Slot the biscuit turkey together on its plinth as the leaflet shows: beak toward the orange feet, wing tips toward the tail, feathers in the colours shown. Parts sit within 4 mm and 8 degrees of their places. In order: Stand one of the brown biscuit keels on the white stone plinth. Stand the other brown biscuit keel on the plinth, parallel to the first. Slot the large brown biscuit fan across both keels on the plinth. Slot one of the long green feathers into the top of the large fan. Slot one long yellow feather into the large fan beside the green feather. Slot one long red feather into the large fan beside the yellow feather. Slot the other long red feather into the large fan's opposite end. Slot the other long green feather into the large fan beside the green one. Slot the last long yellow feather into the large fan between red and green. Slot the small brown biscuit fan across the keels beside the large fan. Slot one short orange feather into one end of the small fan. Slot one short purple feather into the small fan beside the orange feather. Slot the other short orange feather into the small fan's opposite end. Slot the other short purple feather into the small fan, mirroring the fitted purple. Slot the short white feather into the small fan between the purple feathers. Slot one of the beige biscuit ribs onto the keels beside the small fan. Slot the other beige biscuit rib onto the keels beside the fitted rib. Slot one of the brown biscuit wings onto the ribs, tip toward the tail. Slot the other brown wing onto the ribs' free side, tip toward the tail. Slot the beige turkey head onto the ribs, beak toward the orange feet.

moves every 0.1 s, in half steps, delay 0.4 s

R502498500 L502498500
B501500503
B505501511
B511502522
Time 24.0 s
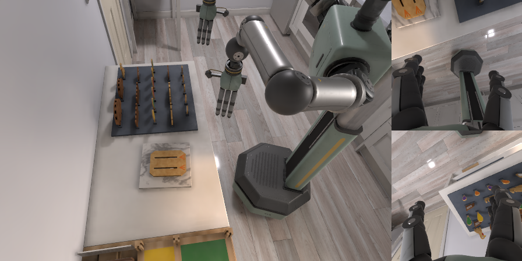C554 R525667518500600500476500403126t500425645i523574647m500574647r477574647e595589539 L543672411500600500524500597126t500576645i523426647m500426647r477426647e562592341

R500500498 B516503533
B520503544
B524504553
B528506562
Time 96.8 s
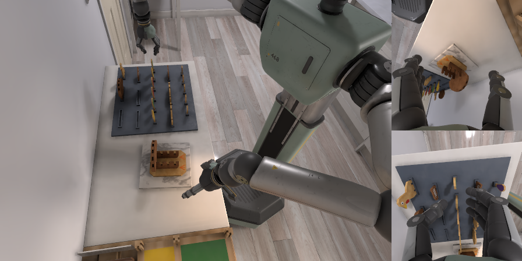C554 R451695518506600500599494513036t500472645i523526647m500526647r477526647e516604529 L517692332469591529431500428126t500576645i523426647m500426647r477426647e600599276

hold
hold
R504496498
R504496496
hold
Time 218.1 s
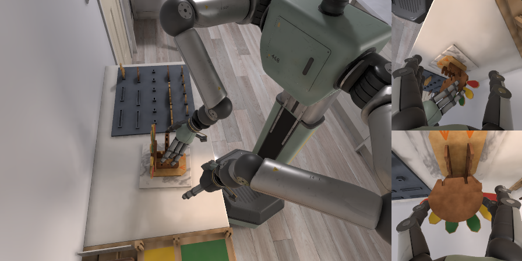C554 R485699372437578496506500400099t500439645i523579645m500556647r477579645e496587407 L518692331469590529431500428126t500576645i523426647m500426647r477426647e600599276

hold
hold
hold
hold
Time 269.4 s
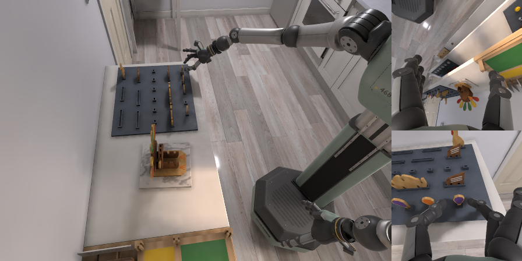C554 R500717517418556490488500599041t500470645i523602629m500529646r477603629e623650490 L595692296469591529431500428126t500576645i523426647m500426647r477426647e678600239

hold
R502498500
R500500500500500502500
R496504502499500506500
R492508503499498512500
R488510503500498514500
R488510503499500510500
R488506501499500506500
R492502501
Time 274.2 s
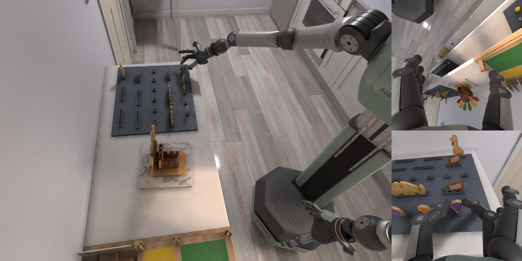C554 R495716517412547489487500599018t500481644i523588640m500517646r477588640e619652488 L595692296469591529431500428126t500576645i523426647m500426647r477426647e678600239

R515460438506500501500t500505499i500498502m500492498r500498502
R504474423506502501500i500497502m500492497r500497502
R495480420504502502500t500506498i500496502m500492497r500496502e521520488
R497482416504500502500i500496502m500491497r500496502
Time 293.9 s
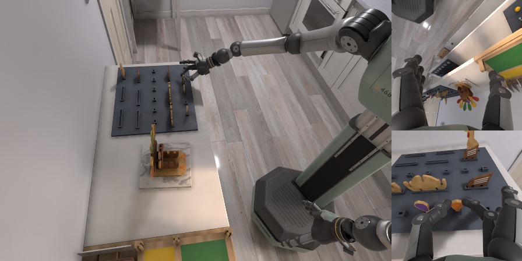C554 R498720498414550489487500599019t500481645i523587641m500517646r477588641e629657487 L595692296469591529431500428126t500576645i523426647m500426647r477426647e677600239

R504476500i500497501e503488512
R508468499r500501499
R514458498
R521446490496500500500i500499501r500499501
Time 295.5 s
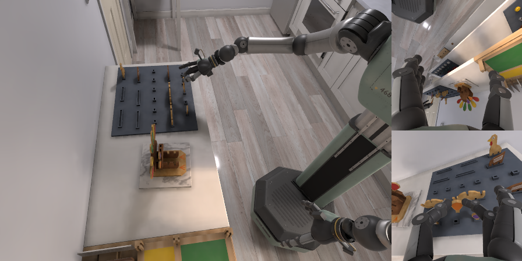C554 R499699469415548478489526596018t500481645i523578645m500517646r477583643e636658487 L595692296469591529431500428126t500576645i523426647m500426647r477426647e677600239

R493490418480502498500e483546437
R492494412482500498500e483542435
R492498412484500498500e482542428
R491498415484502498500
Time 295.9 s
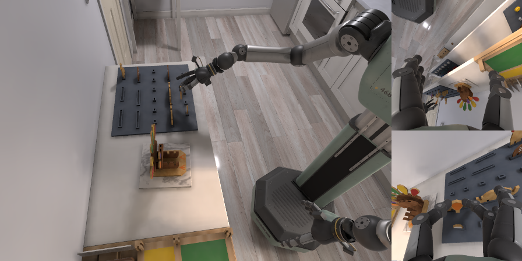C554 R496698451416546471491540591018t500481645i523578645m500517646r477581644e633667478 L595692296469591529431500428126t500576645i523426647m500426647r477426647e677600239

R489496415482502498500
R489498417482500498500e481524438
R491498417484500500500e485528419
R491498418484502500500
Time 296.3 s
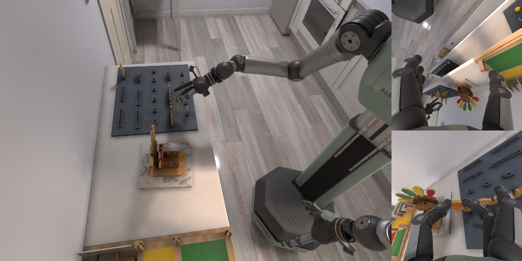C554 R494697432416543466493553585018t500481645i523578645m500517646r477581644e630677464 L595692296469591529431500428126t500576645i523426647m500426647r477426647e677600239

R491498418482502498500
R487500421484502498500
R482502428486502498500
R474504449490500499500
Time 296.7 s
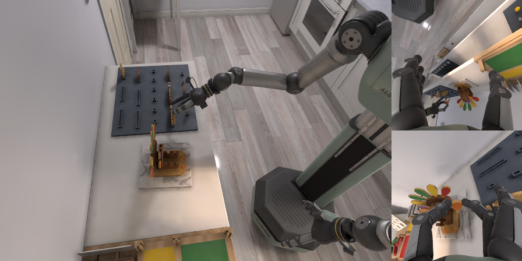C554 R491697413416539462494563577018t500481645i523578645m500517646r477581644e626682449 L595692296469591529431500428126t500576645i523426647m500426647r477426647e677600239

R466504466
R464504484
R473504493
R488502497
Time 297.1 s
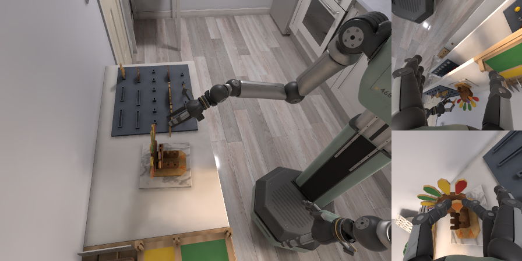C554 R486698397417536458496572569018t500481645i523578645m500517646r477581644e623685437 L595692296469591529431500428126t500576645i523426647m500426647r477426647e677600239

R498498500
hold
hold
hold
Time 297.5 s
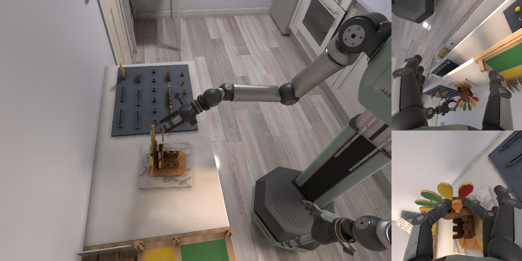C554 R479699393417535457496573569018t500481645i523578645m500517646r477581644e616684433 L595692296469591529431500428126t500576645i523426647m500426647r477426647e678600239

hold
hold
R502500502
hold
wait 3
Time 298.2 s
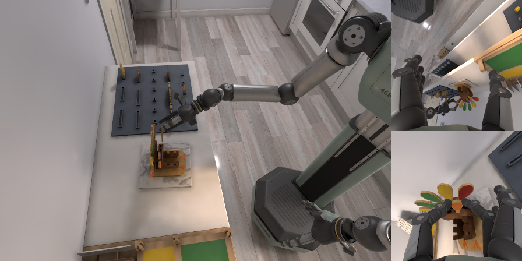C554 R479699393417535458496573569018t500481645i523578645m500517646r477581644e615683432 L595692296469591529431500428126t500576645i523426647m500426647r477426647e678600239

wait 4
R500496500500502500500
R496496496
R493494493498502502500
R495496494
R502498496500502500500
R504500498
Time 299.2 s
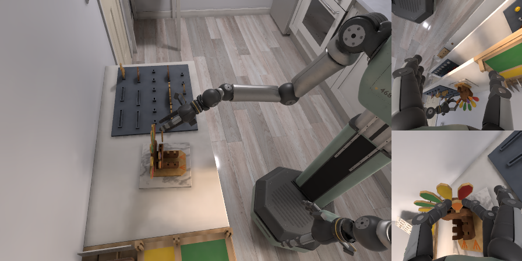C554 R479699394416535458496573569018t500481645i523578645m500517646r477581644e615683432 L595692296469591529431500428126t500576645i523426647m500426647r477426647e678600239

R504500498
R502500498
R502500498
R502500496
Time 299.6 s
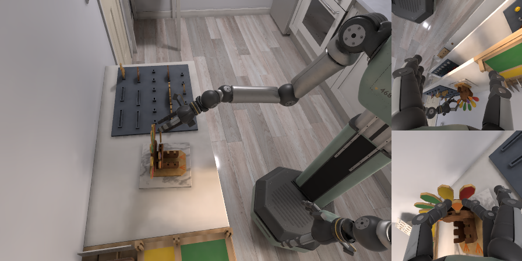C554 R478699392416535459497573568018t500481645i523578645m500517646r477581644e615683431 L595692296469591529431500428126t500576645i523426647m500426647r477426647e678600239

R504500496
R504502496
R504502496
R502502496
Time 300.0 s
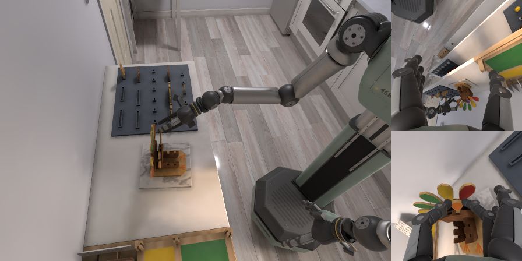C554 R478700392416535459497573568018t500481645i523578645m500517646r477581644e615683430 L595692296469591529431500428126t500576645i523426647m500426647r477426647e678600239

R501504494
R501504494
R503504494
R504504496
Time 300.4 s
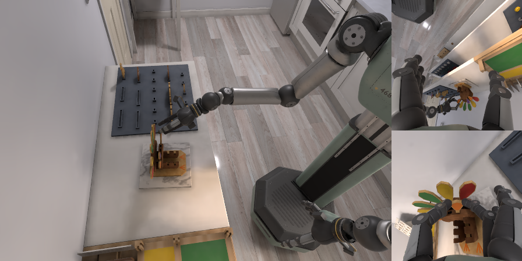C554 R478701391416535459497573568018t500481645i523578645m500517646r477581644e615684430 L595692296469591529431500428126t500576645i523426647m500426647r477426647e678600239

R504504496
R504502496
R502502496
R502502496
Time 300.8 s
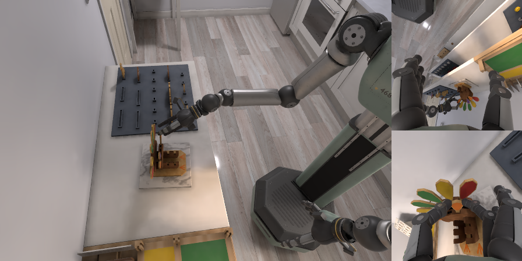C554 R478702389415535459497573568018t500481645i523578645m500517646r477581644e615684429 L595692296469591529431500428126t500576645i523426647m500426647r477426647e678600239

hold
R504500500
hold
R502498500
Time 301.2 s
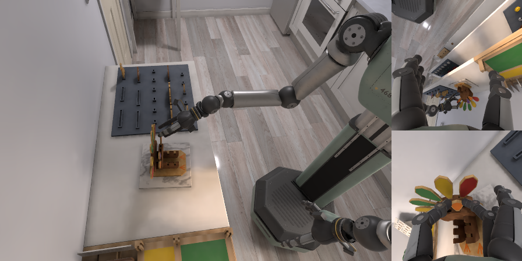C554 R478703388416535459497573568018t500481645i523578645m500517646r477581644e615684428 L595692296469591529431500428126t500576645i523426647m500426647r477426647e678600239

hold
hold
hold
hold
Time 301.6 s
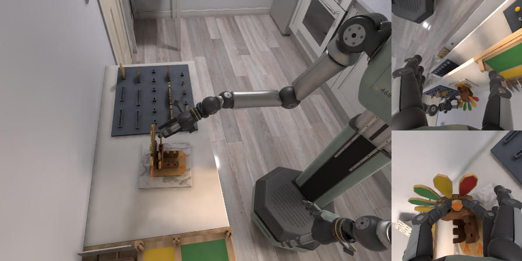C554 R478703388415535459497573568018t500481645i523578645m500517646r477581644e616684428 L595692296469591529431500428126t500576645i523426647m500426647r477426647e678600239

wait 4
Rt500504499m500494499
Rt500501500m500499500
Rt500499500m500501500
hold
Rt500499500
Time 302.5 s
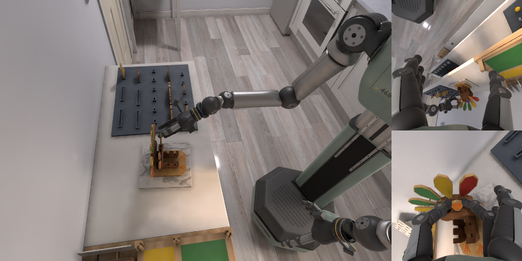C554 R478703388416535459497573568018t500481645i523578645m500517646r477581644e615684428 L595692296469591529431500428126t500576645i523426647m500426647r477426647e678600239

Rt500499500m500501500
Rt500496500m500504500
Rt500493500i500510495m500507500r500509495
Ri500514492m500505500r500515490
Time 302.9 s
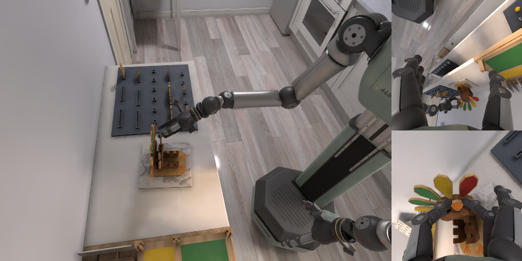C554 R478703388416535459497573568021t500480645i523578645m500519646r477581644e615684428 L595692296469591529431500428126t500576645i523426647m500426647r477426647e678600239

Rt500496500i500516490r500515490
Ri500513491r500512491
Ri500510493r500508494
Ri500507495r500504496
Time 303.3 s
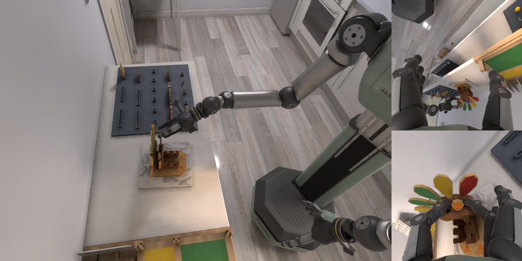C554 R478703387416535459497573568027t500477645i523580644m500522646r477583643e615684428 L595692296469591529431500428126t500576645i523426647m500426647r477426647e678600239

Ri500505496
Rr500502498
hold
hold
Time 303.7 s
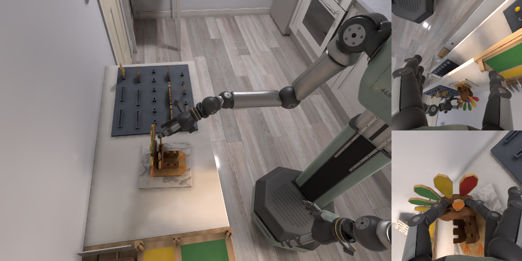C554 R478703387416535459497573568034t500473645i523598633m500525646r477600632e615684428 L595692296469591529431500428126t500576645i523426647m500426647r477426647e678600239

R519492510
R536484520e528506521
R550478535504500502500
R554474550510498501500
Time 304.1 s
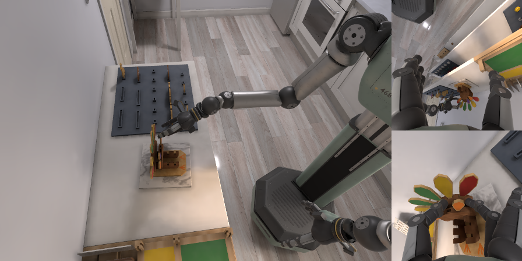C554 R478703387416535459497573568034t500473645i523602630m500525646r477602629e615684428 L595692296469591529431500428126t500576645i523426647m500426647r477426647e678600239

R544482570520498502500
R531492581528496503500
R527500584530496503500
R528500587531498505500
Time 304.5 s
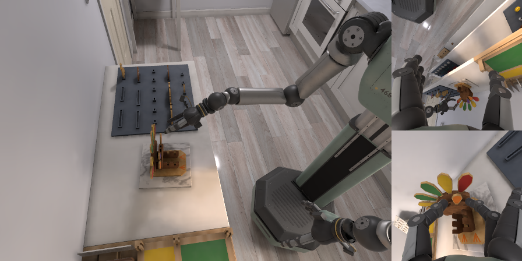C554 R486700393415535460497571570034t500473645i523602630m500525646r477603629e622685432 L595692296469591529431500428126t500576645i523426647m500426647r477426647e678600239

R530498587531498505500e525484566
R530496587530498503500
R528500589528498503500
R528506589526498503500
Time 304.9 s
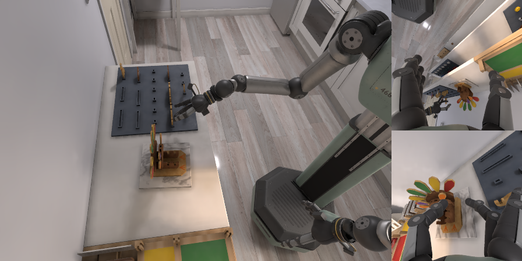C554 R493699410416542466494555583034t500473645i523602630m500525646r477603629e629684443 L595692296469591529431500428126t500576645i523426647m500426647r477426647e678600239

R528510589522498502500
R530512587520498502500
R533512583520498502500
R533510583520498502500
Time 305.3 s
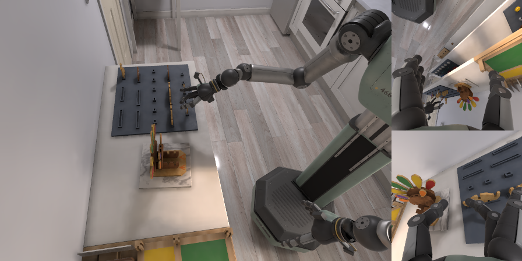C554 R500699430415546475492536593034t500473645i523602630m500525646r477603629e635681457 L595692296469591529431500428126t500576645i523426647m500426647r477426647e677600239

R531510585520498502500e532474539
R530512587518498502500
R530514587518500502500
R525516584518500502500
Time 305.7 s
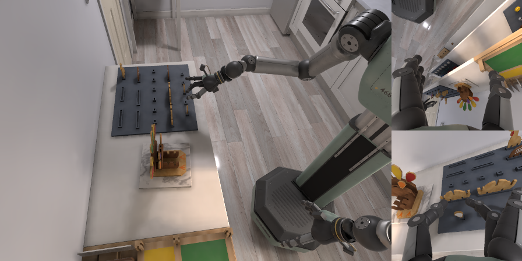C554 R506702449415549481490520597034t500473645i523602630m500525646r477603629e643677466 L595692296469591529431500428126t500576645i523426647m500426647r477426647e677600239

R508526574514500502500
R487536562510500501500
R473540543
R467536526e456498507
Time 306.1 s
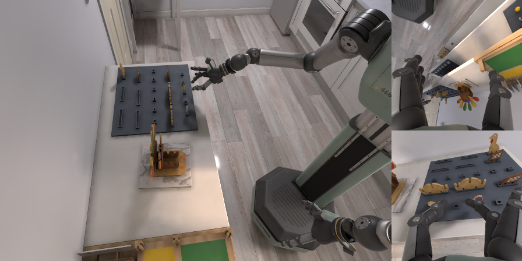C554 R513706468414550487489506599034t500473645i523602630m500525646r477603629e650671473 L595692296469591529431500428126t500576645i523426647m500426647r477426647e677600239

R469526511
R476516505
R490506499
hold
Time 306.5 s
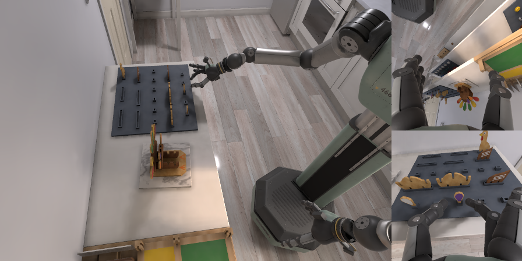C554 R509714480414550490488500599034t500473645i523602630m500525646r477603629e647669476 L595692296469591529431500428126t500576645i523426647m500426647r477426647e677600239

hold
hold
hold
hold
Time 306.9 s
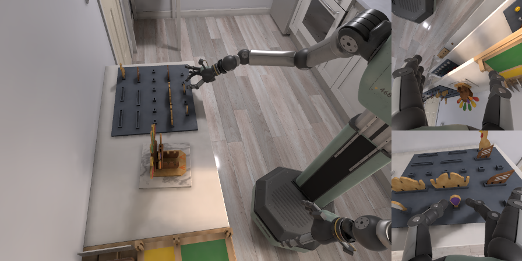C554 R504717481414550490488500599034t500473645i523602630m500525646r477603629e641669476 L595692296469591529431500428126t500576645i523426647m500426647r477426647e677600239

hold
R502496498
hold
hold
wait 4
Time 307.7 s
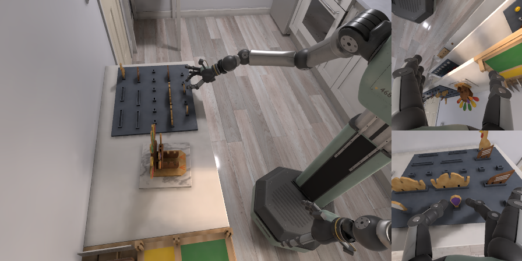C554 R504717480414551490488500599034t500473645i523602630m500525646r477603629e641670476 L595692296469591529431500428126t500576645i523426647m500426647r477426647e677600239

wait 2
Rt500498500m500502500
R500498500
R494502499500498502500m500502500
R490506497
R487508495
R487508495
R490506497
R494504497
R498502498
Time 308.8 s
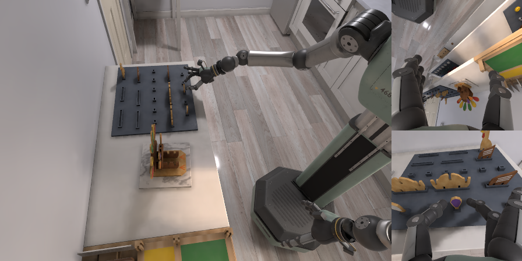C554 R502718480414550489487499599038t500471645i523602630m500527647r477603629e639670475 L595692296469591529431500428126t500576645i523426647m500426647r477426647e677600239

hold
hold
hold
hold
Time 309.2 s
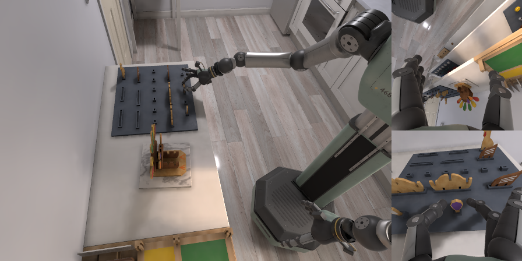C554 R500720479414550489488500599038t500471645i523602630m500527647r477603629e636670474 L595692296469591529431500428126t500576645i523426647m500426647r477426647e677600239

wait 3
Rt500502500m500499500
Rt500505500m500495500
R502496498t500508500m500492500
Rt500505500m500490500
Rt500505500m500495500
R502498500t500505500m500496500
Rt500501500
Rt500504499i500499500m500493498r500497503
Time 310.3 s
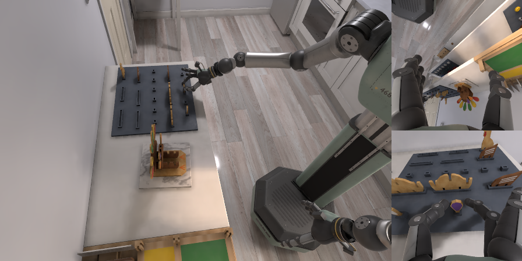C554 R500720479414550489488499599027t500476645i523602630m500521647r477603629e636670474 L595692296469591529431500428126t500576645i523426647m500426647r477426647e677600239

Rt500503499i500497503r500494505
Rt500504499i500496503r500494505
Rr500495504
Ri500498501m500495499r500495504
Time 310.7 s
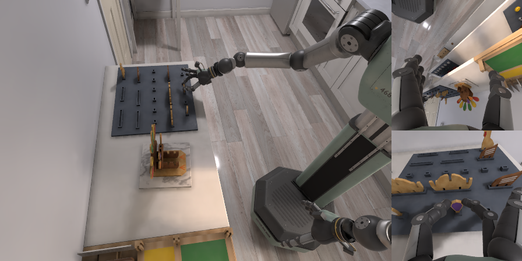C554 R499720479414550489488499599020t500479645i523601630m500518647r477602629e635670474 L595692296469591529431500428126t500576645i523426647m500426647r477426647e677600239

Ri500496503
Ri500495504
hold
hold
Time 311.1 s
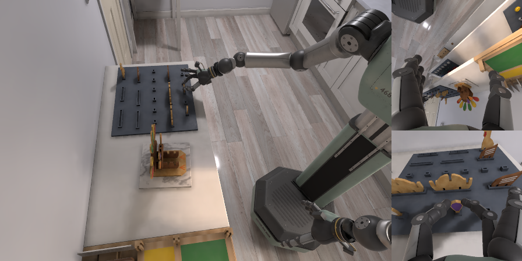C554 R499720479414550489488499599019t500480645i523596634m500516646r477596635e635670474 L595692296469591529431500428126t500576645i523426647m500426647r477426647e677600239

Ri500499500m500494498
Rr500499500
Ri500499501m500493498r500499501
Rt500504499i500497502r500498501
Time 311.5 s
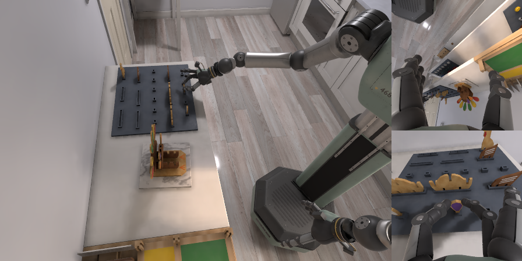C554 R499720479414550490488499599019t500480645i523592638m500517647r477593637e635670474 L595692296469591529431500428126t500576645i523426647m500426647r477426647e677600239

Rr500497502
Ri500499500r500499500
Rt500505498i500498501m500493497r500498501
Ri500498501r500497502
R502494500i500497502r500496503
R502492500r500496502
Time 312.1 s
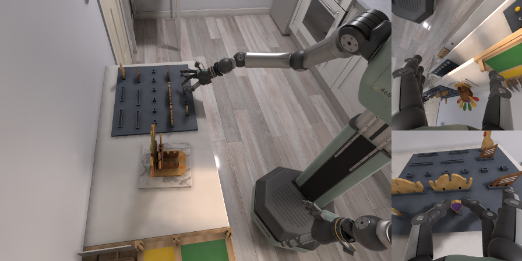C554 R499720479414550490488499599018t500480645i523588640m500516647r477590639e635670474 L595692296469591529431500428126t500576645i523426647m500426647r477426647e677600239

R502486500i500498501m500492498r500498501
R504484500i500498501m500492497
R504480500i500498501r500498501
R504476500i500498501
R506468499t500505498m500492497r500497501
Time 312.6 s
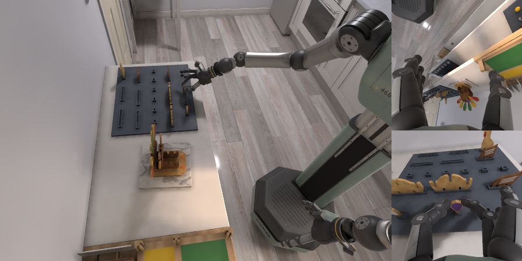C554 R499720479414550489488499599018t500480645i523586641m500516646r477586641e636670474 L595692296469591529431500428126t500576645i523426647m500426647r477426647e677600239

R514460496i500498501
R521444490498500500500t500506498i500498501r500498501
R526434479494500501500i500498501m500491497e526490513
R517442456492500501500i500498501r500498501
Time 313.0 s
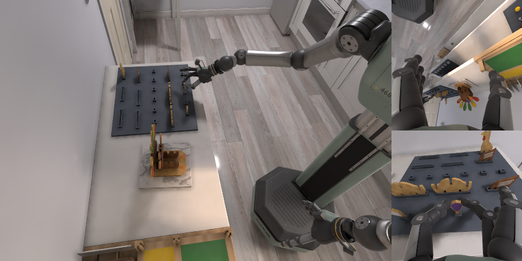C554 R500716479414550490488500599018t500480645i523584642m500516646r477584642e636670475 L595692296469591529431500428126t500576645i523426647m500426647r477426647e677600239

R503458433492502501500i500498501r500498501
R493472420490502499500i500498501r500498501
R491476417488502499500
R491476415488502501500
